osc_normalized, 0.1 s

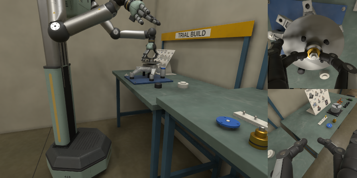R 610 -396 1194, 76 -36 -54, -43 -90 0, 25, tips 0 -22 145, 23 100 131, 0 21 147, -23 102 129. L 629 253 967, 1 0 -100, 93 37 1, 26, tips 0 26 131, 23 -78 145, 0 -18 131, -23 -77 145. Base. Camera 559 -1164 1088, -6 96 -28, 100 6 1

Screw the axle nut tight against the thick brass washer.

[0.000, 0.000, 0.000, 0.000, 0.000, 0.000, 0.60, 0.000, 0.000, 0.000, 0.000, 0.000, 0.000, 0.000, 0.000, 0.000, 0.000, 0.000, 0.000, 0.000, -0.001, 0.003, -0.007, 0.005, 0.003, 0.59, 0.000, 0.022, 0.009, 0.000, 0.000, 0.000, 0.000, -0.031, 0.013, 0.000, 0.000, 0.000, 0.000, 0.000, 0.000]
